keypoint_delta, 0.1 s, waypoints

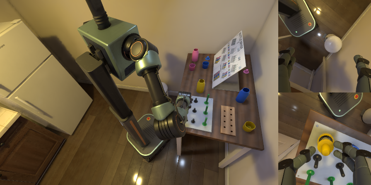R 108 912 456, 0 100 0, -11 0 99, 39, tips 0 -29 146, 12 27 146, -12 27 146. L -195 843 1047, 0 100 0, -22 0 98, 126, tips 0 75 145, 12 -74 147, -12 -74 147. Base. Camera 994, -18 77 61, 97 23 0

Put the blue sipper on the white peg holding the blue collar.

R500494500501500496499500504t500500500i500500500m500500500 L500500500501501500499499500t500499500m500501500 B500500500
